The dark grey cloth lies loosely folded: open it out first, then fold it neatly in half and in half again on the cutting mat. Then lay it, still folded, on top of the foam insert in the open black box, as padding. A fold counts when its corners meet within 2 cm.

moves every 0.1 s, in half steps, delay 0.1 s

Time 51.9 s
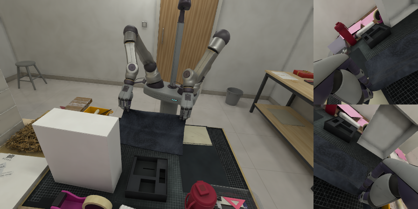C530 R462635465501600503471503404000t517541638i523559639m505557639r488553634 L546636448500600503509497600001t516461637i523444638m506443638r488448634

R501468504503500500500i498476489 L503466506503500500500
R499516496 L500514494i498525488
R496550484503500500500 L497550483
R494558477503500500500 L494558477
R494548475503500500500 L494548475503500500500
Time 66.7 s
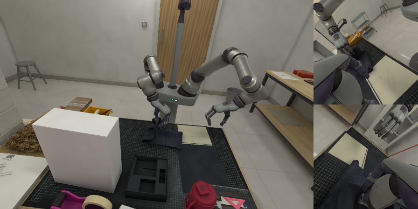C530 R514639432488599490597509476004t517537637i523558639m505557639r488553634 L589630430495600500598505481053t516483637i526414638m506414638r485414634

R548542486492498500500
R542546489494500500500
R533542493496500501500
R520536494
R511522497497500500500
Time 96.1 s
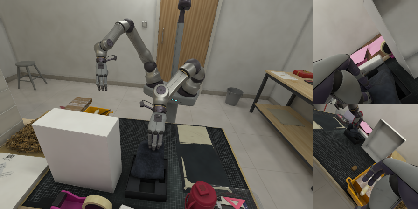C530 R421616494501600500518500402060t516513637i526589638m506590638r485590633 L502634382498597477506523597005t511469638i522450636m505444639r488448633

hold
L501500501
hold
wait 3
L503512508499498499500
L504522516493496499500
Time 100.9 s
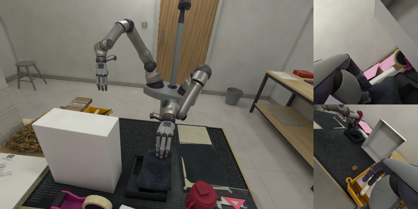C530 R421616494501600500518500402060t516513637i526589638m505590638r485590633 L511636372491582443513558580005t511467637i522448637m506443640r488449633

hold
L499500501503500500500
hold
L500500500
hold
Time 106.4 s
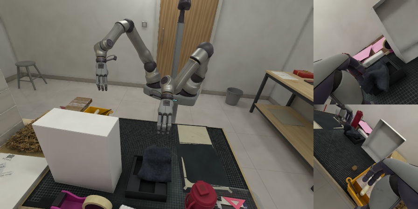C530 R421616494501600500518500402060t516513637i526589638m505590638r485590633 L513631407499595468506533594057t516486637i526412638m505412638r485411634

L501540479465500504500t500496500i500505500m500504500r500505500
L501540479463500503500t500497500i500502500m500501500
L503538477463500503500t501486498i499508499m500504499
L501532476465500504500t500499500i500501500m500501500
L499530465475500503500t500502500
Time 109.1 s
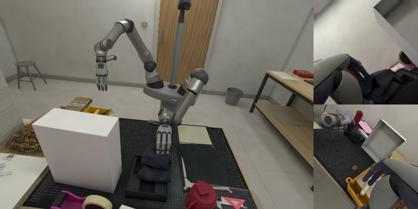C530 R421616494501600500518500402060t516513637i526589638m505590638r485590633 L512645383495564424504576564055t516484637i526413638m506413638r485412634

L510494504t500494500r500505500
L508494503t500496500i500505500m500505500r500506500
L504494501t500496500i500505500m500504500r501506500
L501494499i500505500m500504500r501506500
L499494496t500496500i500505500m500504500r501506500
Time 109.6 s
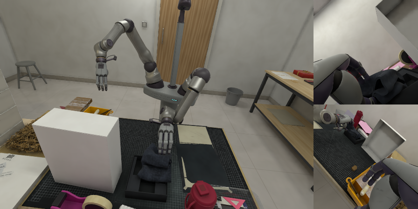C530 R421616494501600500518500402060t516513637i526589638m505590638r485590633 L514644384495566425504575566040t517477637i525421638m505420637r486421634

L500494494t500496500i500505500m500504500r501506500
L499496496t500496500i500505500m500504500r501506500
L500498497t500496500i500505500m500504500r501506500
Lt500496500i500505500m500504500r501506500
L500502500t500496500i500505500m500504500r501506500
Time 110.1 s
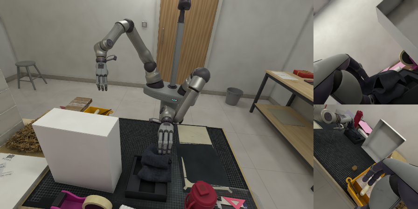C530 R421616494501600500518500402060t516513637i526589638m505590638r485590633 L514643383495566425504575566027t517471637i524429638m505427637r487431634

L501504501t500495500i500505500m500504500r501506500
L500506503t500495500i500505500m500504500r501506500
L500506503t500495500i500505500m500504500r501506499
L500504503t500495500i500505500m500504500r501506499
Lt500495500i500505500m500504500r501506500
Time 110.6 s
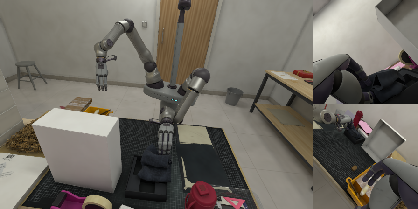C530 R421616494501600500518500402060t516513637i526589638m505590638r485590633 L514644383495566425504575566014t517465637i524437638m505432637r487440634

Lt499495500i500505500m500504500
Lt499495500i499505500m500504500r500505500
Lt500494500i499506500m500504501
Lt500494500i499506499m500504500r500502500
L500496503t500494500m500505500
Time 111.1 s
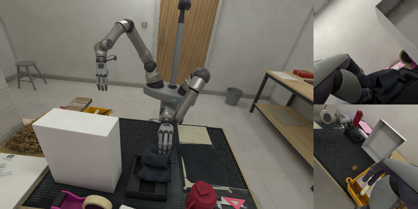C530 R421616494501600500518500402060t516513637i526589638m505590638r485590633 L514644383495566425504575566000t516458637i523444638m506439638r488447634

L501480507506500500500t500493500m500506500
L500462511513500499500t500492499m500505500
L500454514514500500500m500505500
L500458514513500499500t502488496i499506498m500502499
L501476507t503474490i499515494m500506496
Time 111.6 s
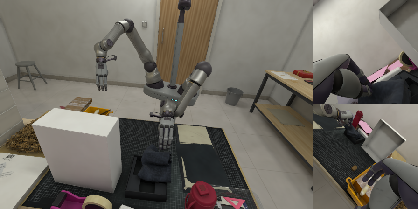C530 R421616494501600500518500402060t516513637i526589638m506590638r485590633 L514635386496572431505569572000t516455638i523444638m505445639r488447634

L500490503503500500500t505462482i498522490m500510494
Lt501498499i500502499m500499500r500498500
Lt502500499i500499500r500496500
hold
Lt501496498i500502499m500501499
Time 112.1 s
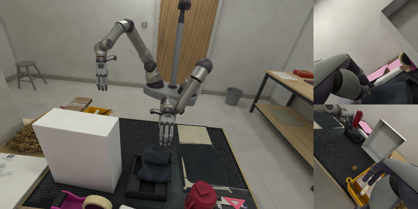C530 R421616494501600500518500402060t516513637i526589638m505590638r485590633 L514634387496573432505568573000t516454637i523443638m505444638r488445634

Lt502491497i500505498m500502499
Lt501494498i500504498
Lt501496499i500502499m500501500
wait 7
Lt501497498
hold
Lt501496498
hold
L500502508t500502500i500496501m500495500r499494501
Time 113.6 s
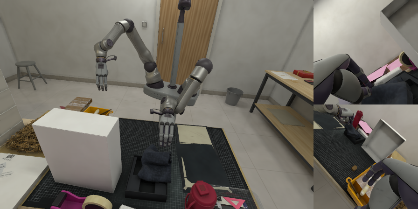C530 R421616494501600500518500402060t516513637i526589638m506590638r485590633 L514634387496573432505568573000t516455636i523443638m505445638r488444634

L503502520497498500500t500517501i501488501m500486501r498481501
L503500525t500530501i503473501m500475501r497472500
L503502525497500500500t500527500i502474500m500475500
L503504525494500500500i502482499r499490499
L503508525t501506499m500491499r499494499
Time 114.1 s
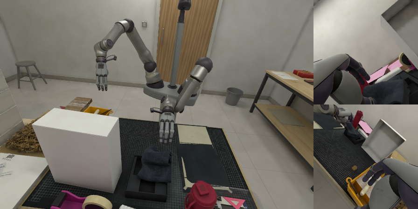C530 R421616494501600500518500402060t516513637i526589638m505590638r485590633 L515634392496571430504570571048t516482637i525416639m506418639r485416634

L501514521497500500500t501501500
L501518516494500500500
L501524510
L500526506497500500500
L501528501497500500500
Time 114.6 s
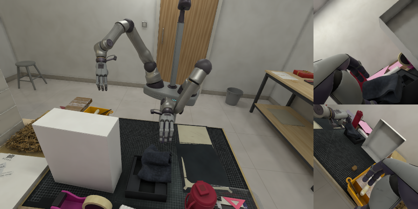C530 R421616494501600500518500402060t516513637i526589638m506590638r485590633 L515639397496568427504573568056t516485637i526412638m505412638r485412634

L500528500497500500500
L499524496496500501500
L500524492497500500500
L500516486
L499510484
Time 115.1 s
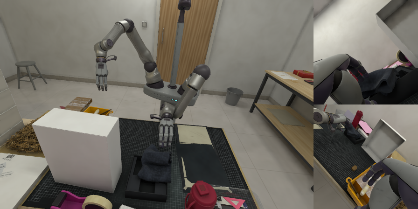C530 R421616494501600500518500402060t516513637i526589638m506590638r485590633 L515645396496566425504575566056t516485637i526412638m506412638r485412634

L499504484
L500502486
L499502493
hold
hold
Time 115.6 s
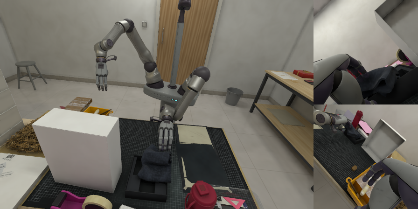C530 R421616494501600500518500402060t516513637i526589638m506590638r485590633 L515647392496566425504575566056t516485637i526412638m505412638r485412634

L500494492511500500500
L501490484524500499500
L501486482530500499500
L501486482531500497500
L501486482531500497500
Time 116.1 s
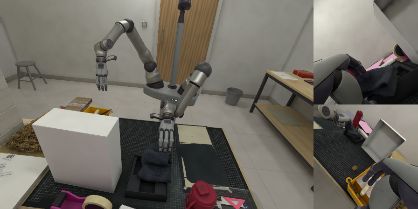C530 R421616494501600500518500402060t516513637i526589638m505590638r485590633 L515645389497578438504562578056t516485637i526412638m506412638r485412634

L501490482530500499500
L500496477530500499500
L500500472527500499500
L500506472521500499500
L499510476516500499500
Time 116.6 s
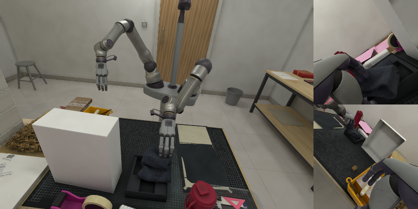C530 R421616494501600500518500402060t516513637i526589638m506590638r485590633 L516645384498592462505538592056t516485637i526412638m506412638r485412634

L499508487508500500500
hold
L501500499
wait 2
L500502500i500500499
L500508500
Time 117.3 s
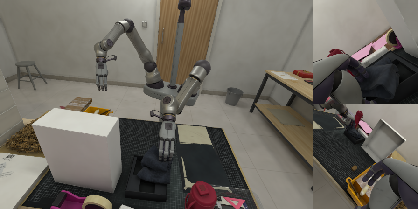C530 R421616494501600500518500402060t516513637i526589638m505590638r485590633 L516646382498594467505533594056t516485637i526413638m506412638r485412634

L500512500
L501512499
L500512500
L500514500i500500501
L500498500
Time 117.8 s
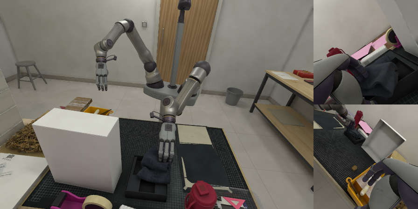C530 R421616494501600500518500402060t516513637i526589638m506590638r485590633 L516648382498594467505533594056t516485637i526413637m505412638r485412634

hold
hold
Lm500499500
hold
hold
L500498494510500499500t500498500i500502500m500502500r500502500
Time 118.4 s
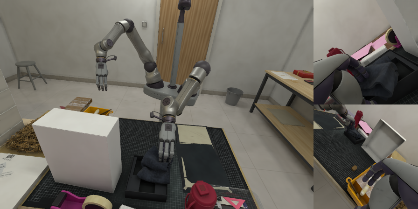C530 R421616494501600500518500402060t516513637i526589638m506590638r485590633 L516648382498594467505533594056t516485637i526413638m506412638r485412634

L500496492520500497500t500495500i500505500m500505500r500505500
L500494492521500499500t500495500i500505500
L499494493517500500500t500495500i499506500m500505500r500505500
L499496493511500500500t500496500i499506500m500505500r500505500
L499500493507500499500t500496500i499506500m500504500r500505500
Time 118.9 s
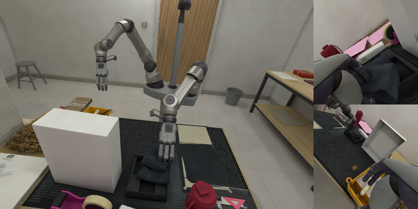C530 R421616494501600500518500402060t516513637i526589638m505590638r485590633 L515646380498598481506519598044t517479637i525419638m506418637r485417634

L499500493t500496500i499506500m500504500r500505500
L499500493t500496500i499506500m500504501r500505500
L500500494t500496500i499506500m500504501r500505500
L500498497497500500500t500496500i499506500m500504501r500505500
L500498497494500500500t500495500i499506500m500505500r500505500
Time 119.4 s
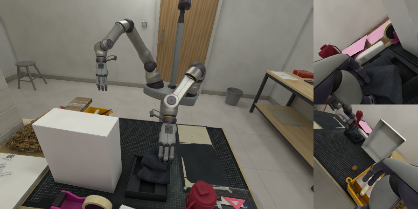C530 R421616494501600500518500402060t516513637i526589638m506590638r485590633 L515646379499599483506517598030t517473637i524429638m505426638r486425634

L500498497t500495500i499506500m500506500r500505500
L500498497t500495500i499507500m500506500r500505500
L500496497t500495500i499507500m500505500r500505500
L499496496t500495500i499507500m500505500r500505500
L499496496t500495500i499507499m500505500r500505500
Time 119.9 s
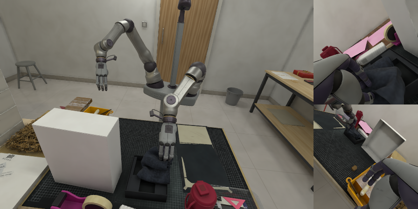C530 R421616494501600500518500402060t516513637i526589638m506590638r485590633 L515645378499598481506519598014t517466637i523438639m506434638r487433634

L500496497t500495500i499507499m500505500r500505500
L500496500t500494500i499506499m500505500r500505500
L500496503t500494500m500505500r500505500
L500496503t500493499m500505500r500505500
Lt500491499m500506500r500505500
